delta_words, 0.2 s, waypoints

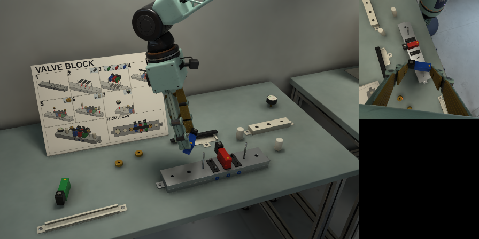R 26 665 861, 26 95 -16, -15 -12 -98, 81. Camera 823, 1 58 81, 100 -1 0

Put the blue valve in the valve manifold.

R right 15 up 2 tipaway 3 ccw 8 tipright 5 close 10
